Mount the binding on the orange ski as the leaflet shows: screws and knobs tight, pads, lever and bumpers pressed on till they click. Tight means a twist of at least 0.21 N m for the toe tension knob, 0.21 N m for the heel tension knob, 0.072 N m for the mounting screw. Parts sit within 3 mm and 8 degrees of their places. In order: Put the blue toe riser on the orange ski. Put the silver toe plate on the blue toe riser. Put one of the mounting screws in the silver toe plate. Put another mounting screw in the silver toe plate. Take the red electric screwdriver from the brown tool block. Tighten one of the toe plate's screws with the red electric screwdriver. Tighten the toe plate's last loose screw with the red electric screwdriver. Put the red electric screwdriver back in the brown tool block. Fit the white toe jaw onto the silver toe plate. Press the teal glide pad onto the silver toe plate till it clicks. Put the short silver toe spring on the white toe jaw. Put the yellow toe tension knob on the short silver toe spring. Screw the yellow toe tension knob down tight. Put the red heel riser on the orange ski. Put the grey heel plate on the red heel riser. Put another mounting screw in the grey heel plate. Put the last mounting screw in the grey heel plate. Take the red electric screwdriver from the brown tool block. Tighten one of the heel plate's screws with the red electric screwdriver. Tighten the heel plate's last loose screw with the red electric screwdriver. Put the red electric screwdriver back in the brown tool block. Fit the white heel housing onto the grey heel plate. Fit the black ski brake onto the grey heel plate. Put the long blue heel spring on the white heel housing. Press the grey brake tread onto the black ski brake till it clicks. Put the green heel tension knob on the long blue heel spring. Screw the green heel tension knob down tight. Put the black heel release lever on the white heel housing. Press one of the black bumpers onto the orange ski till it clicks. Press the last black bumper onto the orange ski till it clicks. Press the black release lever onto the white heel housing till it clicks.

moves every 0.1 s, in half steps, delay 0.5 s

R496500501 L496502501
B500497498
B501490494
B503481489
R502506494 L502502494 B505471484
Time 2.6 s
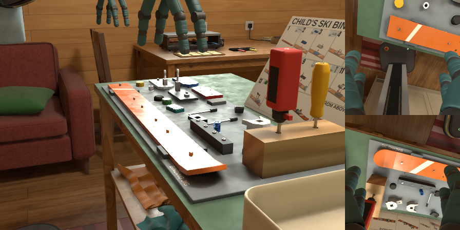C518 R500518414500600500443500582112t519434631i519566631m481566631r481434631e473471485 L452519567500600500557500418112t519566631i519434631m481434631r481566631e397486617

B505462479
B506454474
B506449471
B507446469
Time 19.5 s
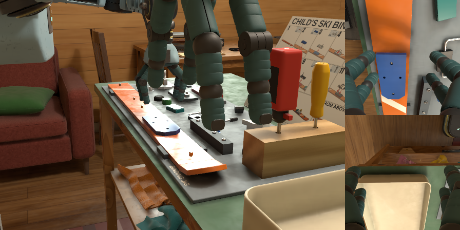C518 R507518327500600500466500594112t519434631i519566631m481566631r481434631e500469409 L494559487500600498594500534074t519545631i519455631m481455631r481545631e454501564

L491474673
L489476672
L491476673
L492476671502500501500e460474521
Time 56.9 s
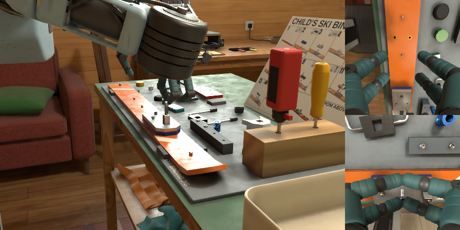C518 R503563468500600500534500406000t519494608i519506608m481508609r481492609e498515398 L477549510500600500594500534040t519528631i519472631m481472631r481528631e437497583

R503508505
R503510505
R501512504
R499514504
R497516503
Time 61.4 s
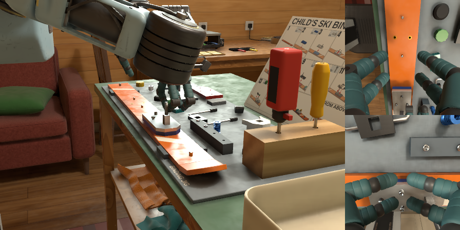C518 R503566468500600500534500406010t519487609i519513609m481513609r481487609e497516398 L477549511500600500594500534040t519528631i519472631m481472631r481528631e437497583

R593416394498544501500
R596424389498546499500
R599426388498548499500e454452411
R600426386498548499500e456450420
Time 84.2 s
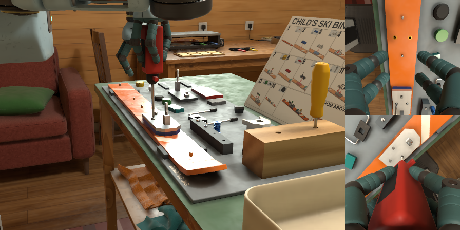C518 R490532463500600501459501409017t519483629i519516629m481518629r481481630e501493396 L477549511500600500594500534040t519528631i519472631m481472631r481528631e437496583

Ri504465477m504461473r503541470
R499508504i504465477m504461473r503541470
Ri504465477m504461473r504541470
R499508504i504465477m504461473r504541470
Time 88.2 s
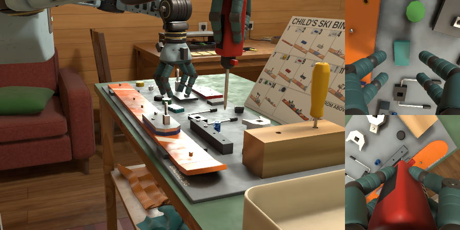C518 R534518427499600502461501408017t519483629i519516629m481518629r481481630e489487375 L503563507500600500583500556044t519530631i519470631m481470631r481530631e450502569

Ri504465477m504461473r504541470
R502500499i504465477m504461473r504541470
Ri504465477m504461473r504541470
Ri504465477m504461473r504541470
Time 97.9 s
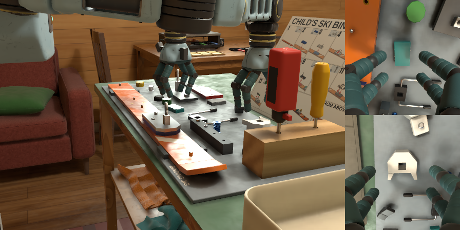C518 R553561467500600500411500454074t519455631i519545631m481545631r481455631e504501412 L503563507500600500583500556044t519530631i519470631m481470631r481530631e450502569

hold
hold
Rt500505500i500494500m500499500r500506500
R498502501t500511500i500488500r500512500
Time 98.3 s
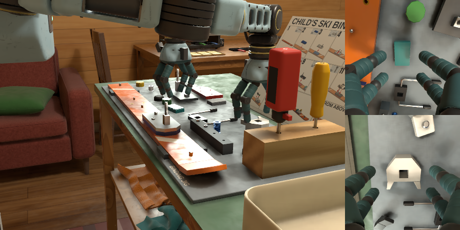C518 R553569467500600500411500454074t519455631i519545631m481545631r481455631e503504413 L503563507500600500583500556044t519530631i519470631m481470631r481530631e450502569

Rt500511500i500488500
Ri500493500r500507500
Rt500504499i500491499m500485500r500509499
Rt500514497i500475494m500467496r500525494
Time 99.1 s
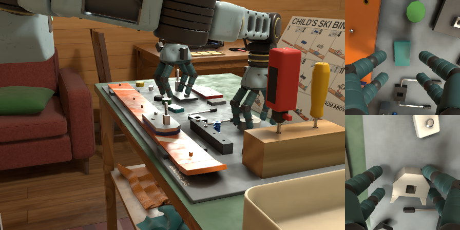C518 R553572467500600500411500454053t519466631i519534631m481546631r481466631e503505413 L503563507500600500583500556044t519530631i519470631m481470631r481530631e450502569

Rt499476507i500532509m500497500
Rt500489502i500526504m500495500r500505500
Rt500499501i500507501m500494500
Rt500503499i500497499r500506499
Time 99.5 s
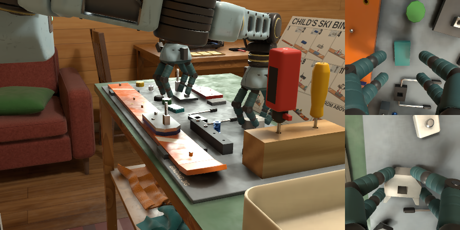C518 R553572467500600500411500454007t519487625i519510625m481532631r481468631e503505413 L503563507500600500583500556044t519530631i519470631m481470631r481530631e450502569

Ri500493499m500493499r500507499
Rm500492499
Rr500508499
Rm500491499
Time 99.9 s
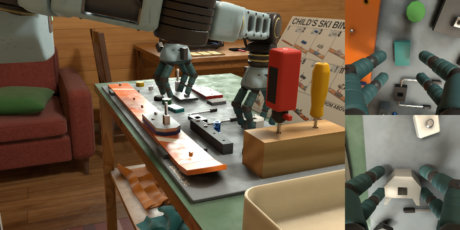C518 R553571467500600500411500454051t518467632i519534632m481533631r481466631e503505413 L503563507500600500583500556044t519530631i519470631m481470631r481530631e450502569

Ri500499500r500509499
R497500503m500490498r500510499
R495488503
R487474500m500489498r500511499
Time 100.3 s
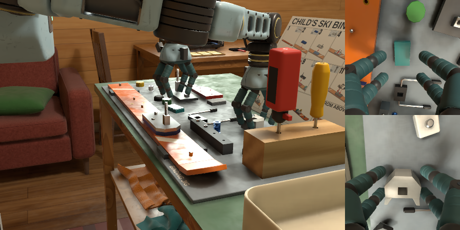C518 R553571467500600500411500454046t519470631i519531631m481533632r481467631e503505413 L503563507500600500583500556044t519530631i519470631m481470631r481530631e450502569

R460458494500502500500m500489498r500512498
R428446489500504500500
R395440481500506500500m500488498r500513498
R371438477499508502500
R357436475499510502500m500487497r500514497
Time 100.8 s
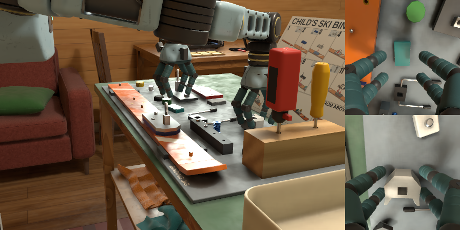C518 R552570467500600500411500454045t519470631i519530631m481532631r481467632e503505413 L503563507500600500583500556044t519530631i519470631m481470631r481530631e450502569

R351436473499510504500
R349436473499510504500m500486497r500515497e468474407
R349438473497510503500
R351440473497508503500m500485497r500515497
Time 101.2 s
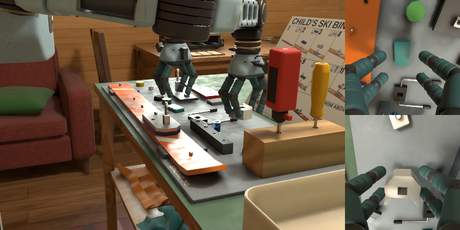C518 R542563465501600501410501456045t519470631i519530631m481532631r481467632e503502405 L503563507500600500583500556044t519530631i519470631m481470631r481530631e450502569

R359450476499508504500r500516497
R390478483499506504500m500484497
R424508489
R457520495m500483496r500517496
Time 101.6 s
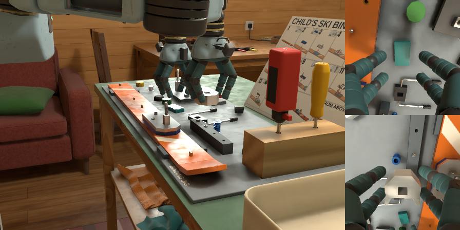C518 R517551461502600501408502462045t519470631i519530631m481533631r481468631e499498391 L503563507500600500583500556044t519530631i519470631m481470631r481530631e450502569

hold
Rm500482496r500518496
hold
Rm500481496r500519496
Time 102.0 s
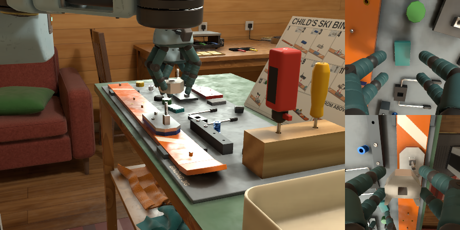C518 R500546457502600501406502465045t519470631i519530631m481533631r481468631e497496387 L503563507500600500583500556044t519530631i519470631m481470631r481530631e450503569

hold
hold
Rm500480496r500520495
R498502506
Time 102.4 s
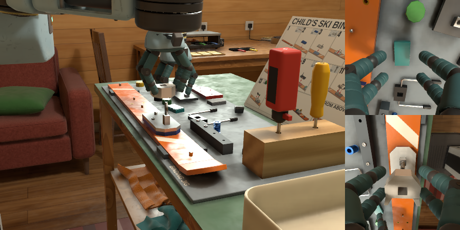C518 R497548457501600501406501465045t519470631i519530631m481532631r481468631e497497386 L503563507500600500583500556044t519530631i519470631m481470631r481530631e450503569

Rm500479496
Rr500521495
Rm500478495
hold
Rm500477494r500522494
hold
Rr500523494
R501502498498500499500m500476494
R505502489498498499500
R508502480497496497500r500524494
R509500476497494497500m500475493r500524493
R506502479497494497500
R503506489m500474493r500525493
R501510496
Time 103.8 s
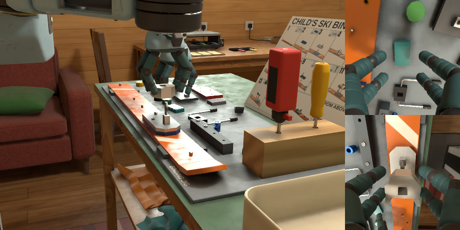C518 R497548457500600500406501465045t519470631i519530631m481532631r481468631e497497387 L503563507500600500583500556044t519530631i519470631m481470631r481530631e450503569

R499514502
R499522504m500473492
R497534503r500526493
R497544503m500472492
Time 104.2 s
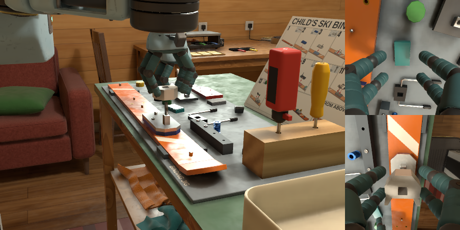C518 R498548453502600499407501463045t519470631i519530631m481532631r481468631e495497383 L503563507500600500583500556044t519530631i519470631m481470631r481530631e450503569

R497546503
R497542503m500472491r500527492
R497536503m500471491
R497526503
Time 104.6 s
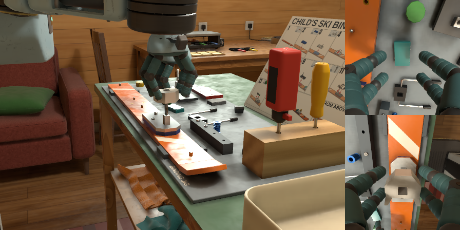C518 R499550452502600498408501462045t519470631i519530631m481532631r481468631e495498383 L503563507500600500583500556044t519530631i519470631m481470631r481530631e450503569

Rr500528492
hold
Rm500470491
Rm500470490r500529491
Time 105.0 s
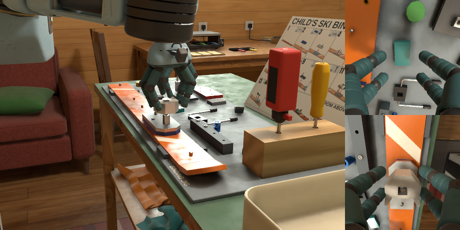C518 R499556452502600498408501462045t519470631i519530631m481532631r481468631e494500382 L503563507500600500583500556044t519530631i519470631m481470631r481530631e450503569

hold
Rm500469490
R499508504r500530491
R499518504
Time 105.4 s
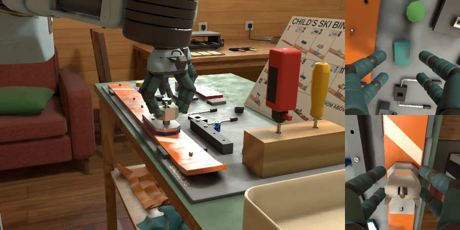C518 R499560452502600498408502462045t519470631i519530631m481532631r481468631e494502382 L503563507500600500583500556044t519530631i519470631m481470631r481530631e450503569

R499526504m500468490
R499528504m500468489r500531490
R497524503
Rm500467489
Rr500532490
hold
Rm500467488r500532489
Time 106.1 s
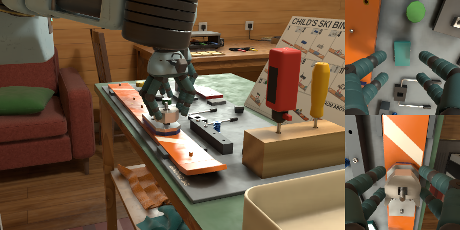C518 R499561452502600498408501462045t519470631i519530631m481532631r481468631e494502382 L503563507500600500583500556044t519530631i519470631m481470631r481530631e450503569

Rm500466488r500533489
hold
Rt500487501i500512500m500478494r500521495 L497510503
R499502504t500487500m500480494r500519495 L496526505
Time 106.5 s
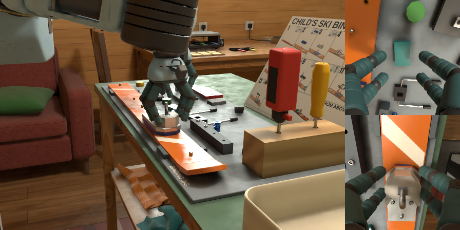C518 R499564452502600498408501462045t519470631i519530631m481532631r481468631e494503382 L503563507500600500583500556044t519530631i519470631m481470631r481530631e450503569

R499500504t500489500i500511500m500482495r500517496 L496542505500498500500
Rm500484496r500515497 L496552505
R499492504m500486497r500514497 L496552505
R499478504m500488497r500512497 L497546503
R497464503m500490498r500510498e477474458 L497536503t500488500i500512500m500512500r500488500
R497458503m500492498r500508498
R496464505m500493499r500506499 Lt500488500i500512500m500512500r500488500
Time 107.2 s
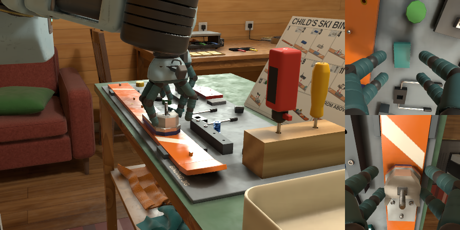C518 R499564452502600498408501462066t519458631i519540631m481532631r481467631e494503382 L503565507500600500583500556044t519530631i519470631m481470631r481530631e450504569

R498476506m500495499r500504499 L497506503t500497498i500505498m500506498r500494498
Rm500497500r500502500 Lt500486493i500522490m500522490r500478490
R499496504m500499500r500501500 Lt500475487i500537479m500537479r500463478
Rm500501500r500499500 Lt500471485i500542473m500542473r500458472
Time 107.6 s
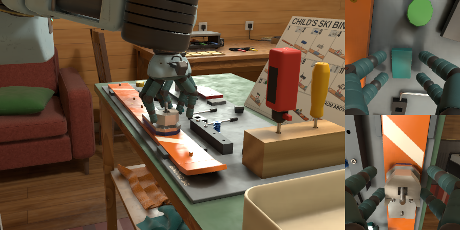C518 R499560452502600498408502462069t519457631i519542631m481533631r481467631e494501382 L503573507500600500582500557034t519525631i519474631m481474631r481525631e450507568

Rm500503500r500498500
Rm500504500r500496500 Li500542473m500542473
Rm500506501r500495500 Lm500542472
Rm500507500r500493500
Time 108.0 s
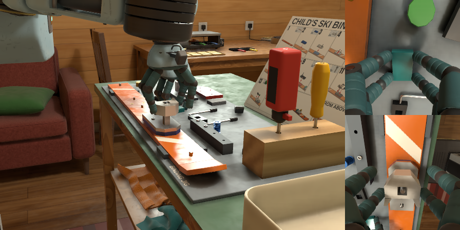C518 R499557452502600498408502462069t519457631i519542631m481533631r481466631e494500382 L503574507500600500582500557024t519520630i519479630m481480631r481520631e449507568

Rm500506500
hold
R508496502 L495494503500502500500
R525486495 L496480501500504500500
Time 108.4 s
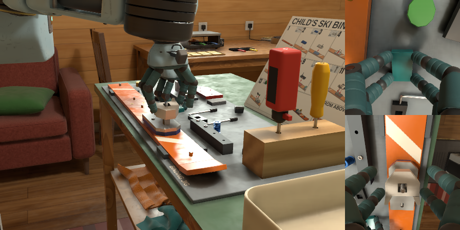C518 R499556452502600498408502462069t519457631i519542631m481535631r481464631e494500382 L503574507500600500582500557023t519519629i519480630m481480630r481519630e449507568

R552470487501500502500 L495470490500524500500
R578456478 L490466470500554500500
R587450476503500503500 L486466450500586500500
R578456478 L482468434500610500500
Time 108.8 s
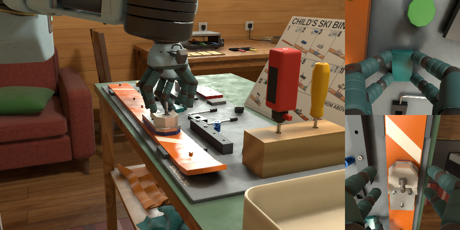C518 R499556452502600498408502462069t519457631i519542631m481542631r481458631e494500382 L503574507500600500582500557023t519519629i519480630m481480630r481519630e449507568

R557468484 L480470427500622500500
R531482493 L479470425500628500500
R515490500500500500500 L480470423498632499500
L480472423498632499500
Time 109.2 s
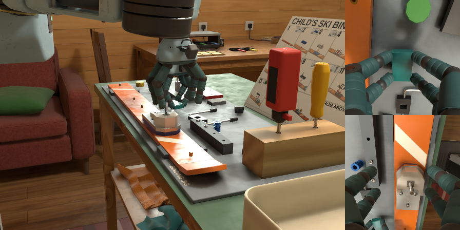C518 R505553450501600499408501462069t519457631i519542631m481542631r481458631e493498380 L503570506500600500588500548023t519519629i519480630m481480630r481519630e450506568

L479472425500632500500
L479474425500630500500
R497502503 L482486436500614500500
L485506452498586499500
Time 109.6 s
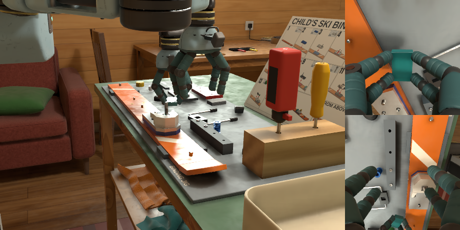C518 R516547446500600500408500462069t519457631i519542631m481542631r481458631e493496379 L500565495500600500599500489023t519519629i519480630m481480630r481519630e454503562

L490520472498554499500
hold
hold
L498506501500504500500
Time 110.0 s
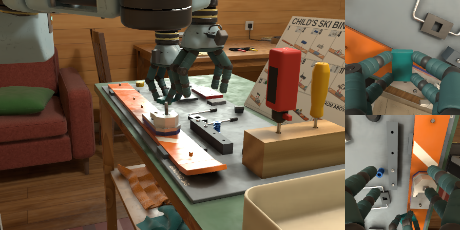C518 R517546446500600500408500462069t519457631i519542631m481542631r481458631e493496379 L497560482500600501568501427023t519519629i519480630m481480630r481519630e458500555

hold
L497502503
Lt500474487i500542472
L491502503
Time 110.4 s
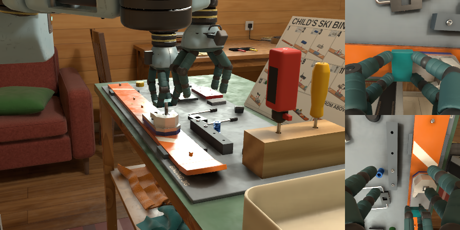C518 R517546446500600500408500462069t519457631i519542631m481542631r481458631e493496379 L496561476500600500536500407023t519519629i519480630m481480630r481519630e460500550

L482504499499500504500
L472506496500502506500
L467506492500502506500
L471508493500502506500
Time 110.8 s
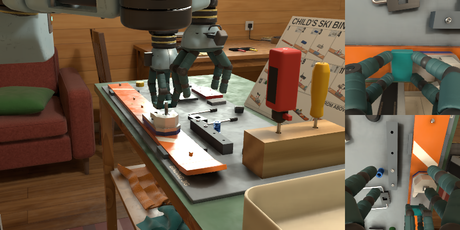C518 R517546446500600500408500462069t519457631i519542631m481542631r481458631e493496379 L496562475500600500534500406023t519519629i519480630m481480630r481519630e460500550

L480510498
L489512501
L495514503
L497516503
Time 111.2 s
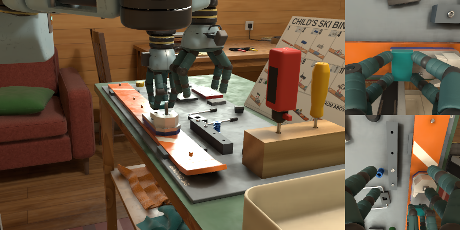C518 R517546446500600500408500462069t519457631i519542631m481542631r481458631e493496379 L493562474497600500534501406023t519519629i519480630m481480630r481519630e460501549

L497518503
L497516503
hold
hold
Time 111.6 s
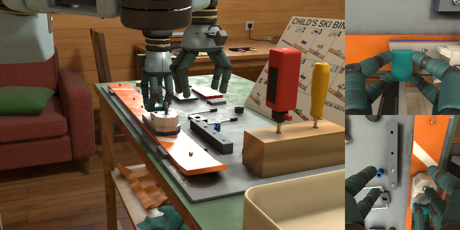C518 R516546446500600500408500462069t519457631i519542631m481542631r481458631e493496379 L491563474496600500533502406023t519519629i519480630m481480630r481519630e460501549

hold
hold
L496506505
L496508505
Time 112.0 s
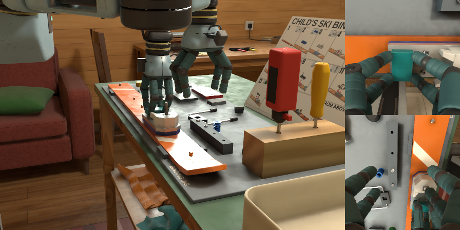C518 R517546446500600500408500462069t519457631i519542631m481542631r481458631e493496379 L491566474495600500533502406023t519519629i519480630m481480630r481519630e460502549

L496512505
L497514503
hold
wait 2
L497508503
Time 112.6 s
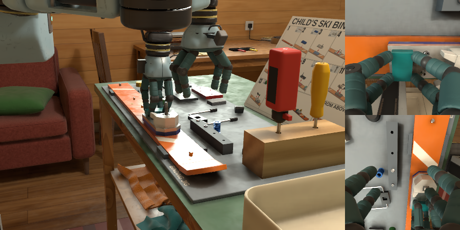C518 R516546446500600500408500462069t519457631i519542631m481542631r481458631e493496379 L491566474495600500533502406023t519519629i519480630m481480630r481519630e460503549

L496504505
L496500505t500474488i500542472m500542471
L497496503
hold
